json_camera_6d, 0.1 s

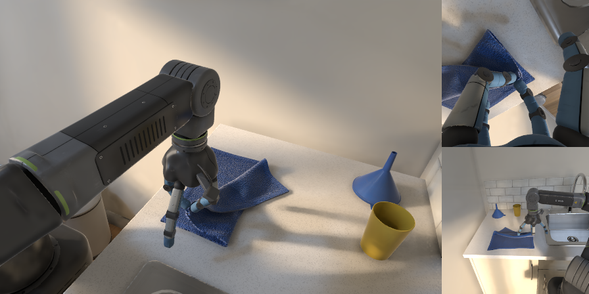R -61 117 583, -5 82 57, -94 -23 25, 0, tips 0 -9 142, 90 0 145, 0 7 141, -90 0 145. Camera 1414, 5 -82 -57
{"arm": {"position": [-0.061, 0.117, 0.583], "rotation": [-0.334, 0.522, -0.785, -0.941, -0.230, 0.247], "gripper": 0.000, "thumb": [0.000, -0.009, 0.142], "index": [0.090, 0.000, 0.145], "middle": [0.000, 0.007, 0.141], "ring": [-0.090, 0.000, 0.145]}}

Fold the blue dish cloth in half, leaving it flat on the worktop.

{"arm": {"position": [-0.083, 0.141, 0.604], "rotation": [-0.362, 0.516, -0.776, -0.931, -0.251, 0.267], "gripper": 0.000, "thumb": [0.000, 0.011, 0.127], "index": [0.089, 0.000, 0.145], "middle": [0.000, -0.022, 0.116], "ring": [-0.089, 0.000, 0.145]}}
